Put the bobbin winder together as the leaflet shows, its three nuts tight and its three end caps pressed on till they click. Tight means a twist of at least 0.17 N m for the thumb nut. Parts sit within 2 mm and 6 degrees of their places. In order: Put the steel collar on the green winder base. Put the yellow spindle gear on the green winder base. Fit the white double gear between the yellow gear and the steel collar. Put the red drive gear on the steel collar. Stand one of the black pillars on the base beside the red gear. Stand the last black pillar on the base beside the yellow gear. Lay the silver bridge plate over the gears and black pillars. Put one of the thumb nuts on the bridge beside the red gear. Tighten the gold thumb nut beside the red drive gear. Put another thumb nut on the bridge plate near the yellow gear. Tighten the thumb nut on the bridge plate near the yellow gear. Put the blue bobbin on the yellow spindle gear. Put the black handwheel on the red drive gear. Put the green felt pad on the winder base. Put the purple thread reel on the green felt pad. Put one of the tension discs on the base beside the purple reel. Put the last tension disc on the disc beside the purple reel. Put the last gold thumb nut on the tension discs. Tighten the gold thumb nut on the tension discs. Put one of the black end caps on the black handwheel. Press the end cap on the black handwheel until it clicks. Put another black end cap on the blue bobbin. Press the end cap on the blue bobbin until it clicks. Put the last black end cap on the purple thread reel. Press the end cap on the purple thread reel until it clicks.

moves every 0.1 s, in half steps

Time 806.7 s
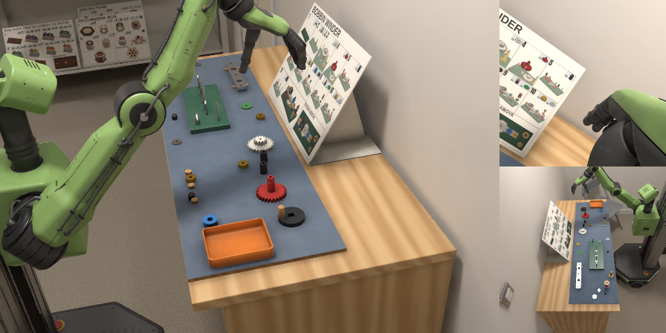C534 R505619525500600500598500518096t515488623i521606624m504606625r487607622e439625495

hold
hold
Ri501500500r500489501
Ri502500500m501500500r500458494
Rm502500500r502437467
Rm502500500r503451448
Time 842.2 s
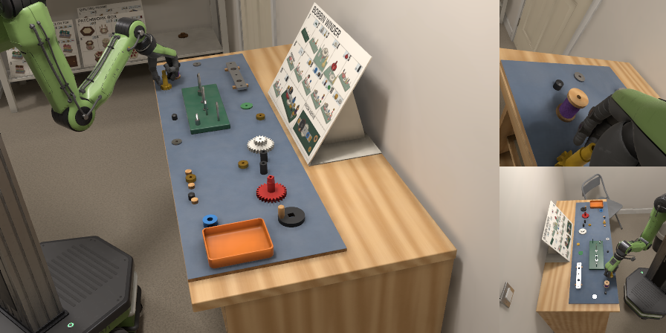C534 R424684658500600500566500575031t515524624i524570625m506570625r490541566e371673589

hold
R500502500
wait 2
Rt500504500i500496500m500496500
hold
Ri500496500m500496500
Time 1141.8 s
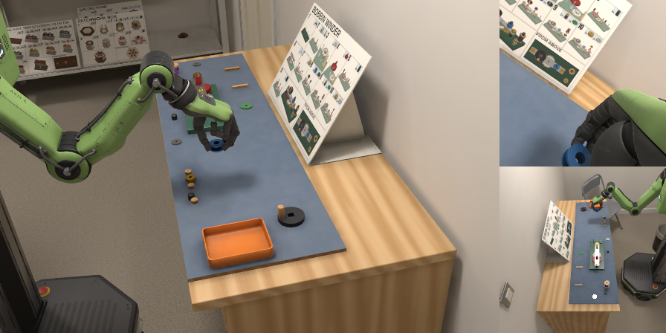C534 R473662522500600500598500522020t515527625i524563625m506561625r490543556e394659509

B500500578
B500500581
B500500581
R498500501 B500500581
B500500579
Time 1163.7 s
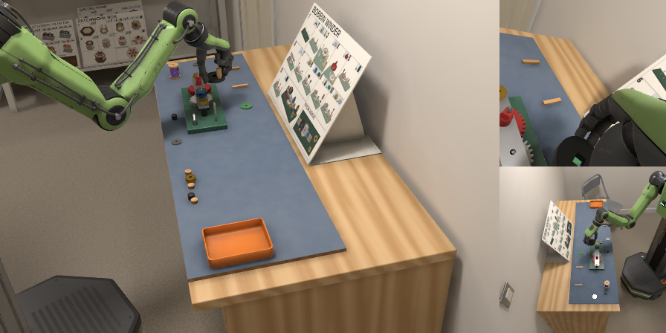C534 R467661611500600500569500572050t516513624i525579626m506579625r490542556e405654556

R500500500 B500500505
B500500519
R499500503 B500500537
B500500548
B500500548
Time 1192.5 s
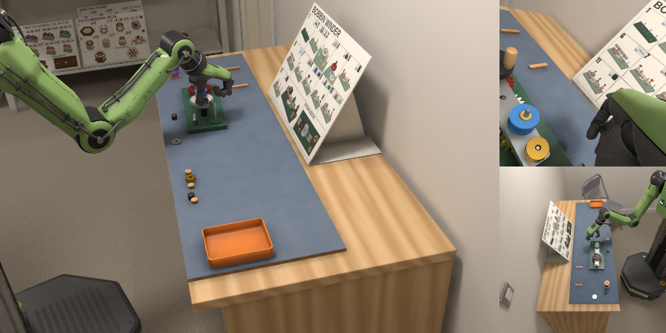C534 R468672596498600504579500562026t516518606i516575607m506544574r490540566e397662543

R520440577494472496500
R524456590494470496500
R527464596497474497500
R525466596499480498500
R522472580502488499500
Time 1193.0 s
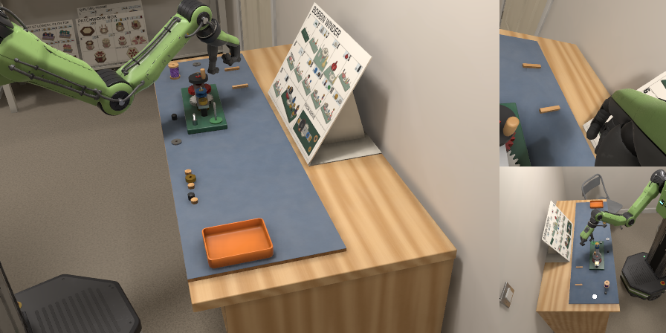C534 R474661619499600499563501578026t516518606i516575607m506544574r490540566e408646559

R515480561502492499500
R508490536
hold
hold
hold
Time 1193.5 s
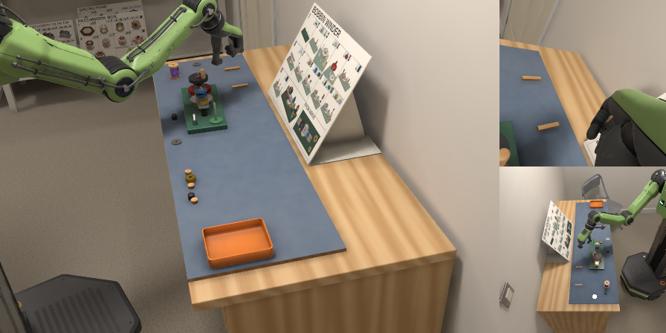C534 R476659625500600500561500579026t516518606i516575607m506544574r490540566e411639564

R500500500i500501501
Rt501497507i500505509m499500508
Rt502488515i501516516m498510530
Rt499478516i505524514m499538546
Rt499475508i505521506m500559538
Rt499483502i506511501m502544519
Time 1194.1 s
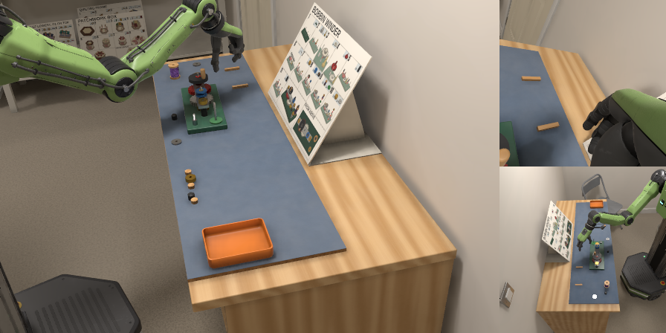C534 R476659625500600500561500579079t516497624i520601624m505579623r490540566e411639564

Rt499493499m502524502
Rt499497499i502502500m501510499
hold
Rm500504500
B500500507
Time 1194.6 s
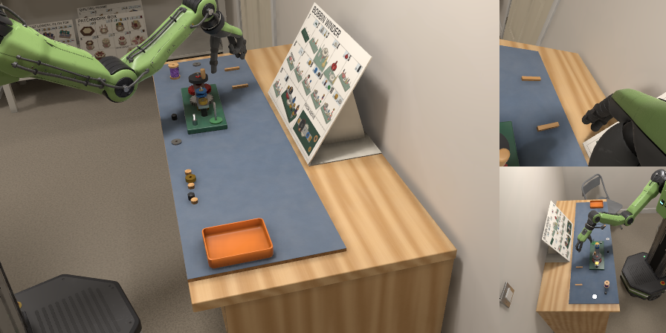C534 R476659625500600500561500579096t515488623i524606624m506606625r490540566e411639564

B500500521
R499500503 B500500539
B500500553
R497500503 B500500563
R499500503 B500500570
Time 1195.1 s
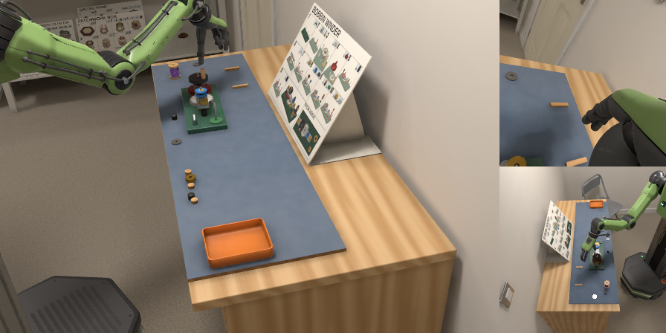C534 R462659646499600500549500587096t515488623i524606624m506607625r490540566e406639576

B500500572
B500500569
B500500562
B500500552
B500500539
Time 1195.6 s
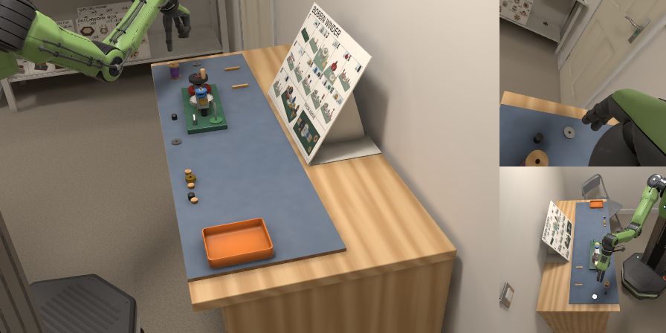C534 R433659675499600500526500596096t515488623i524606624m506607625r490540566e396639594

R501498497 B500500522
hold
R503500497
hold
hold
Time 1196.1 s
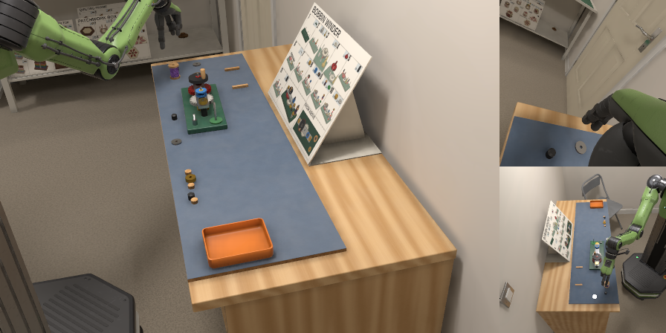C534 R428659679500600500523500597096t515488623i524606624m506607625r490540566e394639596

hold
R500500500
Rt500508502i500497501m500496500
R502510499t500518502i500488501m500488500
R500524500t500517501m500487500
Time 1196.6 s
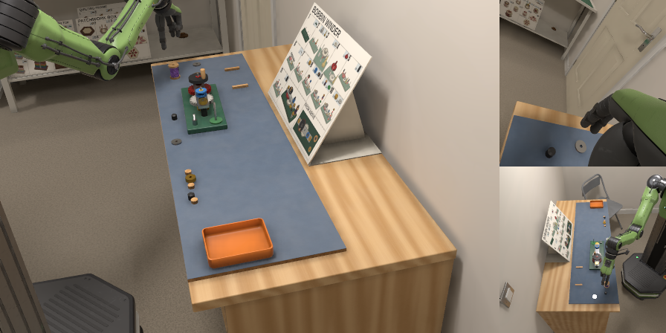C534 R428660679500600500523500597083t515500625i523597626m506598625r490540566e394640596

R502542499t500512500i500488500m500488500
R502552499500502500500t500511500i500489500m500488500
R504554498i500488500m500488500
R502546499i500501500m500499500
R502534499t500508499i500501500m499500500r500500499
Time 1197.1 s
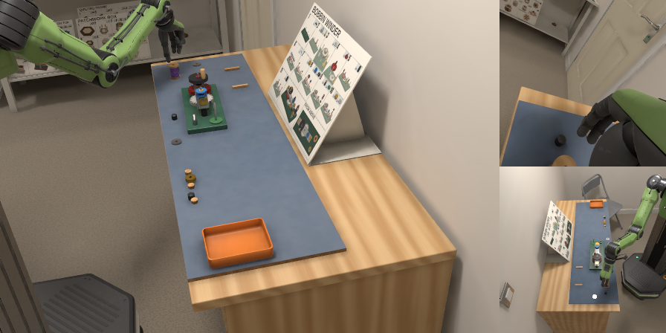C534 R429672679500600500524500597057t516514625i523586626m506585625r490540566e393643593

R500524500502502499500t500498500i500499500m500499500r500500501
R500514500t500501500i500495500m500496500r500500499
R500504500500500500500t500498500i500498500m500498500r500500501
Rt500499500
Rt500504500i500498500m500498500r500500499
Rt499500500r500500499
Rt500502500i500499500
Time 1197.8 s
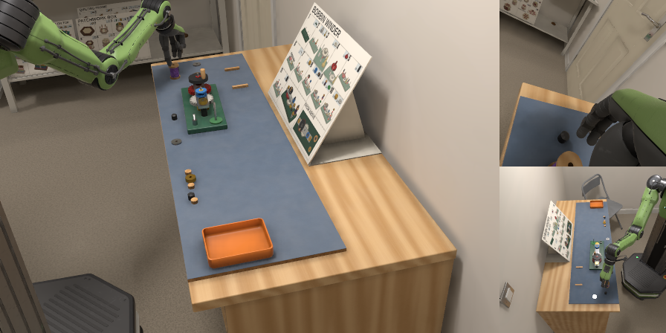C534 R429675678500600500525500597050t515516624i523581626m506581625r490540565e393645592

Rt500498500i500498500m500498500r500500501
R498500501m500499500
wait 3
R500506500
R499516498
R501528497500502500500
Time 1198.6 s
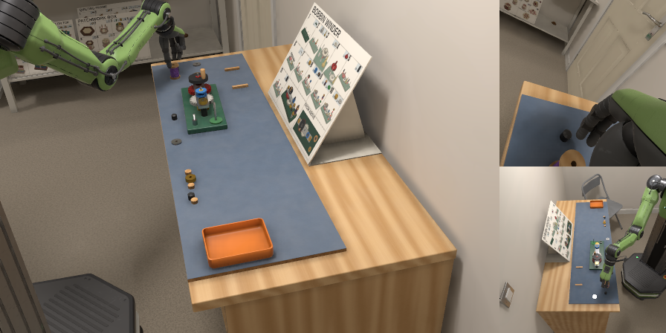C534 R429677678500600500525500597050t515515624i523580626m506580625r490540566e393645592

R502534499
R500530500
R500522500
R500514500
R500510500
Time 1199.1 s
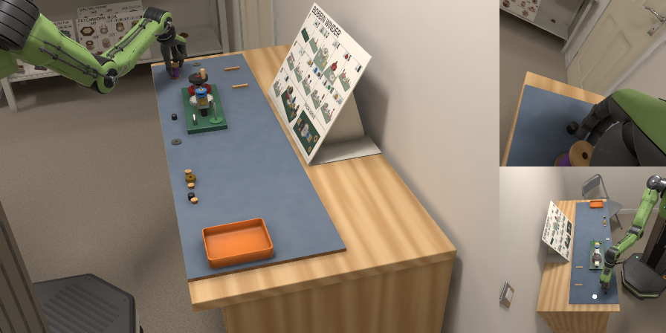C534 R429683678500600500525500597050t515515624i523580626m506580625r490540566e392646591

R500506500
hold
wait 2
Rt500505500i500495500m500495500
hold
Ri500495500m500495500
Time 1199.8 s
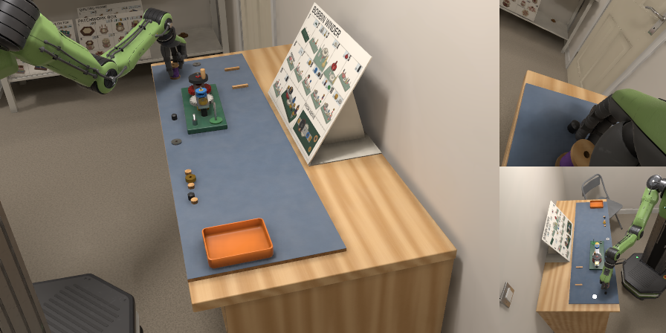C534 R429684678500600500525500597043t515518624i523576626m506576625r490540566e392646590

Rt500504500i500494500m500495500
Rt500504500i500495500m500495500
Rt500504500i500494500m500495500
Rt500504500i500494500m500495500
Rt500504500i500494500m500495500
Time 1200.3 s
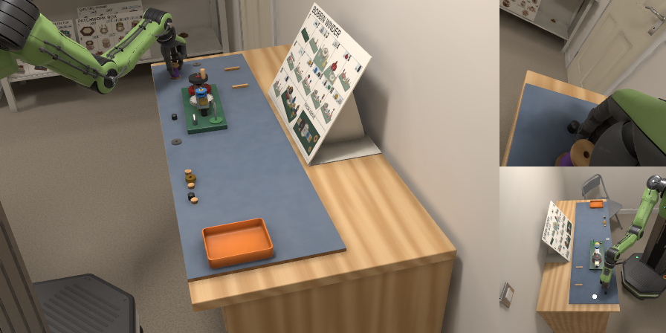C534 R429684678500600500525500597029t515524624i523567626m506568625r490540566e392646590

Rt500504500i500494500m500495500
Rt500505500i500494500m500495500
Rt500505500i500494500m500495500
Rt499500500i500499499m500495500
Rm500495500
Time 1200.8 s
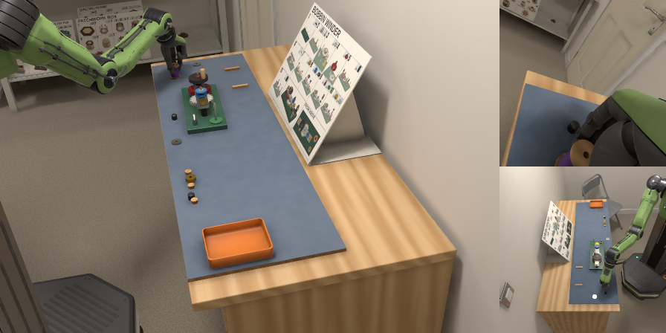C534 R429684678500600500525500597020t515527625i524562626m506561626r490540566e392646590

Rt500506499i500495499m500499500
Rt501512498i499493499m500499499r500500498
Rt502515497i499492499m500498498r500500497
R500496500i499492498m500496498r500500497
R500486500t502512497r500500497
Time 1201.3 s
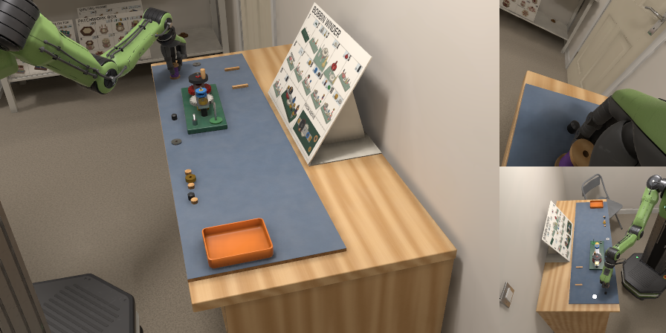C534 R429684678500600500525500597017t515529625i524561627m506560625r490540563e392646590

R500470500i498491497r500500497
R500456500m500495498r500500497
R504440489t502513497r500500497
R512426473500504500500t502513496i498491497r500501497
R522428448500510500500t502514496i498490497
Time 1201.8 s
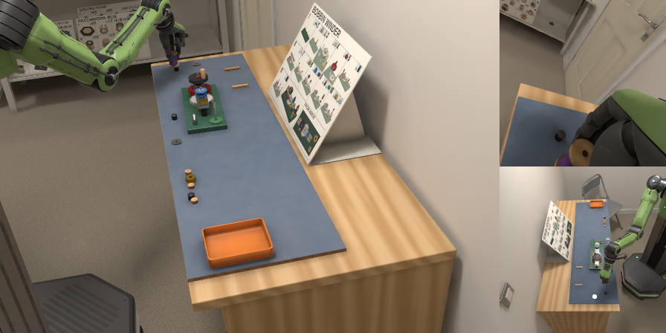C534 R430671676500600500526500597017t515528625i524561626m506560625r490541559e393645591

R534448425498516501500t503516495m500495497r500501498
R539466409498522501500i498489496r500501498
R542474406500526500500
R541476404500528500500r500501499
R541476404498530501500
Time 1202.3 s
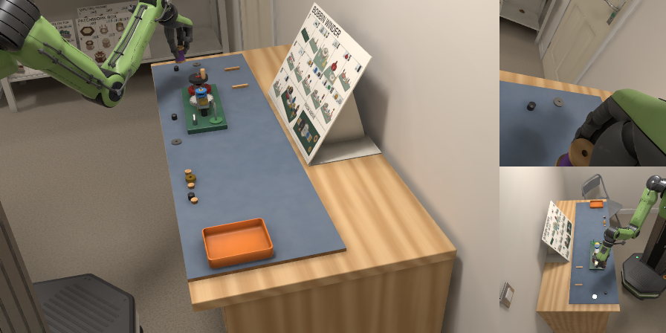C534 R440660654500600501545499589017t515529624i524561626m507559624r490542556e398653581

R543476403498534501500
R546476404498536501500
R541480413498534501500
R532484432498528501500
R526488446498524501500
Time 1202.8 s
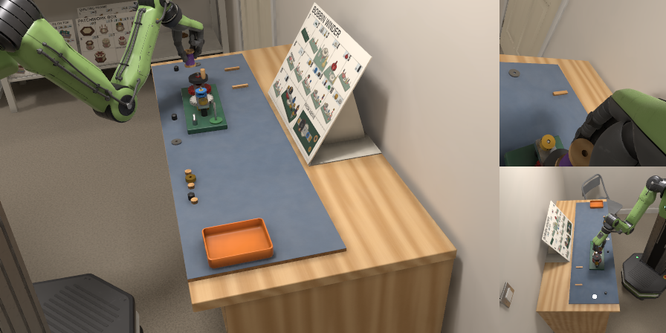C534 R449654631500600501569500573017t515529624i524561626m507559624r490543556e407657568

R522488452498522501500
R521488451498522501500
R521488451500522500500
R522488452499522498500
R522486452499522498500
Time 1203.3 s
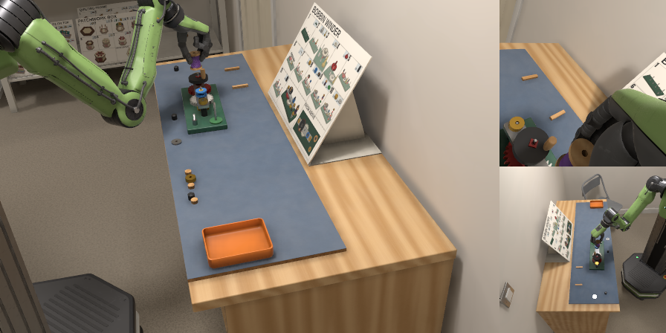C534 R455651619500600501582500557017t515529624i524561626m507559624r490543556e414657560

R521486451501522497500
R519488450501520493500
R517490450502516490500
R515488451503514488500
R519490441505520487500
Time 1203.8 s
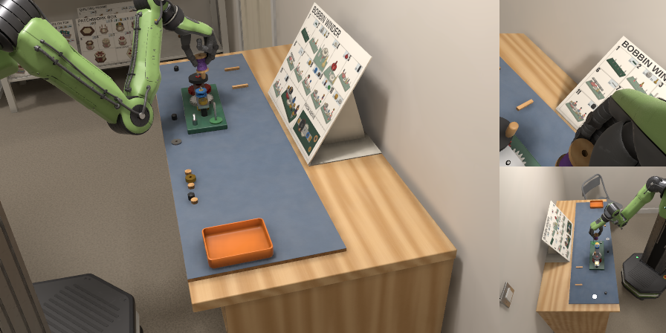C534 R460648606507600502590493543017t515529624i524561626m507559624r490543556e420657549

R526496424505528487500
R527510430501530493500
R521526459499522503500
R511538486498516510500
R509542496497516512500
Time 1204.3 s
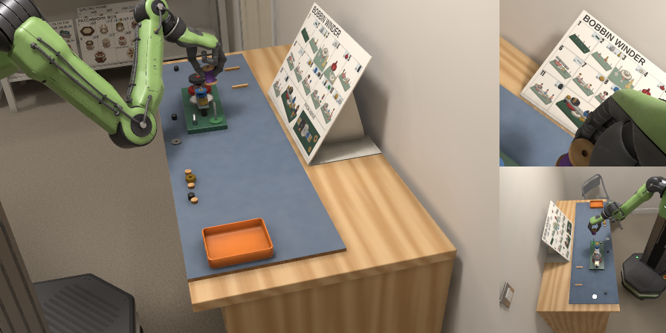C534 R466652593510599502597490522017t515529624i524561626m507559624r490543556e423657534

R507542497498516514500t503516496m499496499
R507542497498516514500
R504538498499512512500
R500530500500504504500
R498518501
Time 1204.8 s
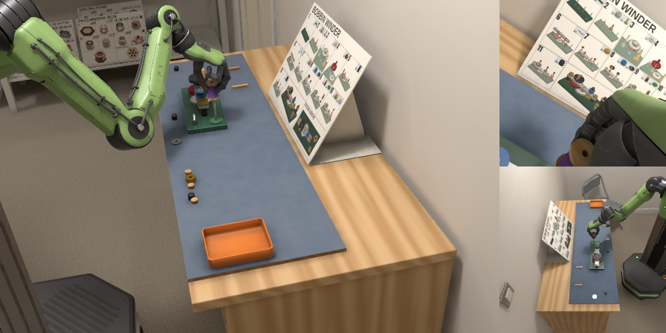C534 R467662592500600500599500512017t515529625i524561626m506559625r490543556e421658534

R499508498
hold
hold
hold
R500500500502500499500
R499504498506502495500
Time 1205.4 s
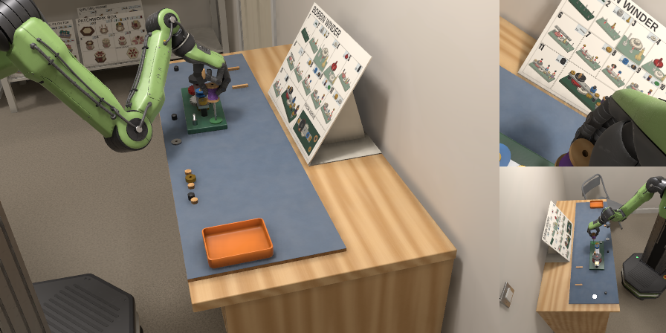C534 R467664592500600501599500512017t515529625i524561626m506559625r490543556e421659533

R499508498508502494500
R499510498
R500510500
R500512500
R498512501500498500500
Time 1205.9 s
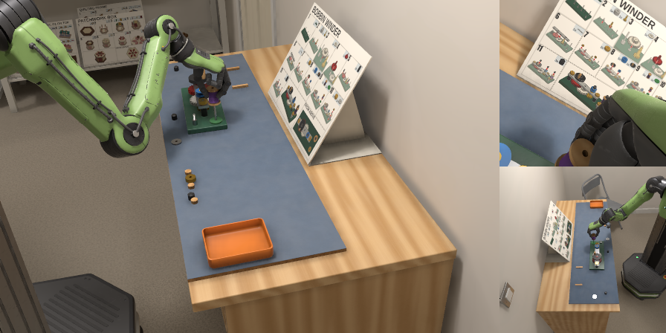C534 R467666592503600504599497511017t515529625i524561626m506559625r490543556e419660529

R498512501
R500512500
R500512500
R500512500500498500500
R498510501
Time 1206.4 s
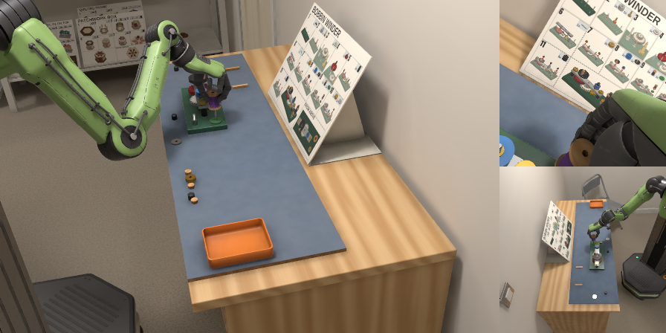C534 R467669592503600504599497513017t515529625i524561626m506559625r490543556e418661528

R498510501500498500500
R500512500
R500512500500498500500
R500512500
R500512500500498500500
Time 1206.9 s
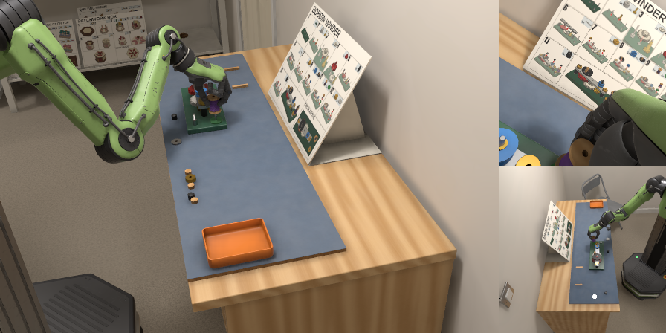C534 R467673592503600504599497514017t515529625i524561626m506559625r490543556e416661526

R498510501
R499510503500498500500
R500512500
R500512500500498500500
R500512500
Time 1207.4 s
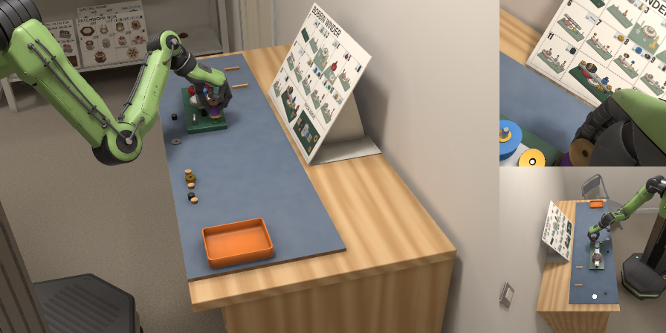C534 R467676592502600504599497516017t515529625i524561626m506559625r490543556e415662525

R500512500500498500500
R500512500
R498510501500498500500
R498510501500498500500
R500508500
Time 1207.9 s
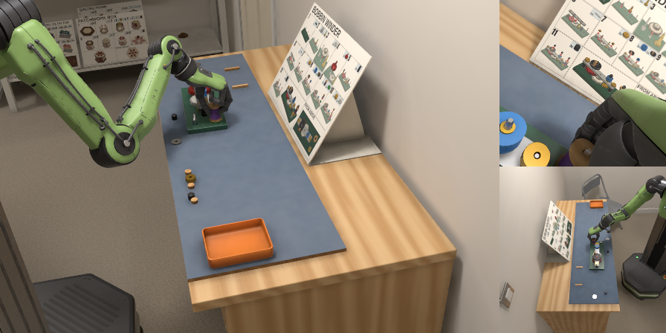C534 R467679592502600504598497517017t515529625i524561626m506559625r490543556e414663524

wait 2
R500500500t501510497i499493498m500498499
Rt500502500i500499500m500499500
Rt500499500i500501500m500501500
R500496500t500498500i500502500m500503500
R500486500498500501500t500497500i500504500m500504500
R501474502495502503500t500494499i500508499m500507500r500499502
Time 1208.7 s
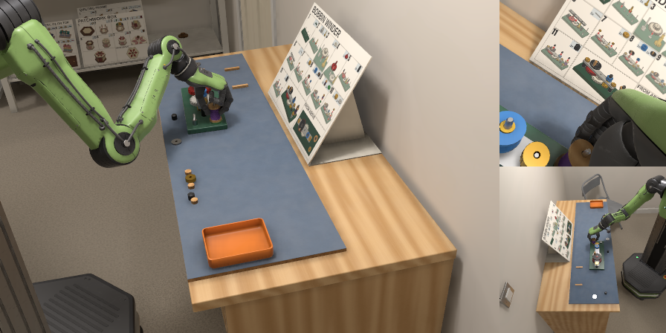C534 R467678592502600504598497517022t515526625i524564626m506562625r490543556e414663524

R503456503495506503500t500489499i499513499m500514500r500499505
R508440503495508503500r500499505
R522432499496514502500t500497500r500499506
R534436497498518501500i500501500r500499505
R538450496498516501500r500499504
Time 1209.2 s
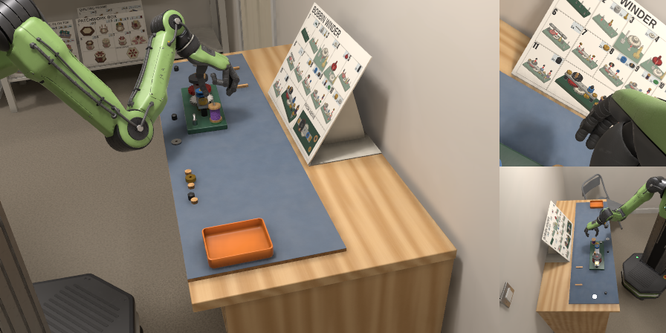C534 R471663592500600500600500508045t515517624i523577625m506576625r490541564e423657534

R531466496498512501500
R518482496500508500500r500500501
hold
hold
R500500500
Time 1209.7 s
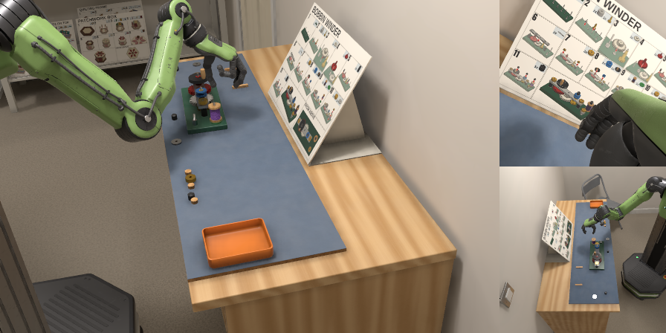C534 R475659591500600500600500501044t515517624i524576625m506576625r490540566e427654536

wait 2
Rt500499500i500501500m500499500
Rt500493501i498509501m500491497
Rt500483501i495519501m499475480
Rt500477500i494521500m500470460
Rt500478498i494517498m501481461
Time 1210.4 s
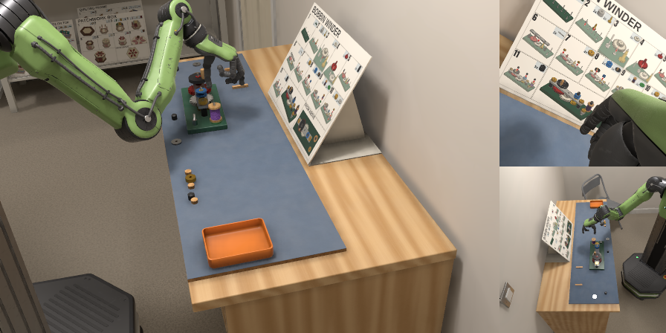C534 R475659592500600500600500501057t515501626i519595627m505550602r490540566e427654536

Ri496510497m501493476
Rm500499489
Rm500499494
Rm500500496
Rt500506501i500497500
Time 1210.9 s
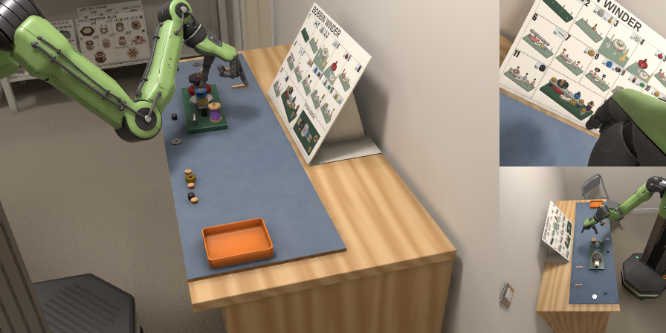C534 R475659592500600500600500501070t515488623i515603625m506543575r490540566e427654536

R489506496500498500500t500515502i500489501
R475512489499498498500t500515499i500489500
R459520479499496498500t500512495
R445528471499494498500t500510488i500492489
R434534467500494500500t501511484i501489482
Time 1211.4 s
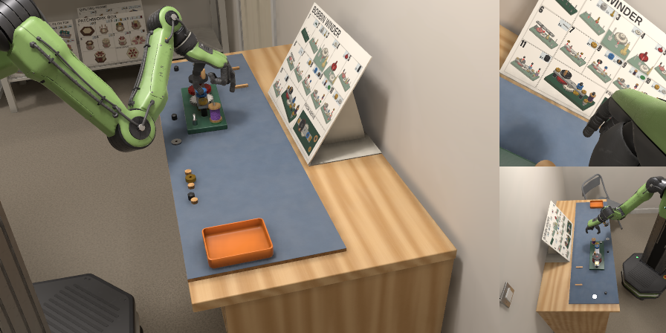C534 R467663587501600500600499504041t515509619i515587623m506543574r490540566e422658529

R429536465501494502500t501510487i501490484
R428538463501492502500t501505493i501492492
R425540462499488503500t500503498i500496498
R426542464499482503500i500499500
R429546467499478503500t500505499i500498499m500500499r500500499
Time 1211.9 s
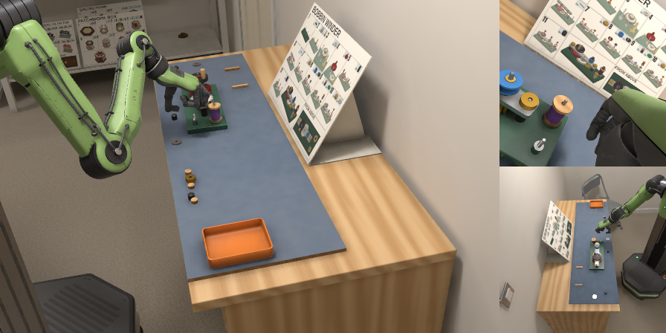C534 R448673577500600500599500514026t516518606i516574607m506543574r490540566e410663511

R446550474501478502500t500501500i500499500m501500500r500500501
R469550486500480500500t500502500i500496500m500500499r500500499
R487542495500486500500t500499501i500500501m500500501r500500501
R496534500500490500500
R498520501
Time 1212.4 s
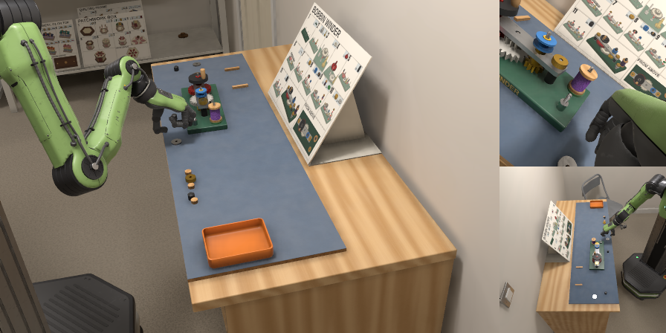C534 R441684573500600500595500530023t516520607i517573608m506543574r490540566e400662498

R498508501i500501500
hold
R499500503500500500500
hold
R500500500
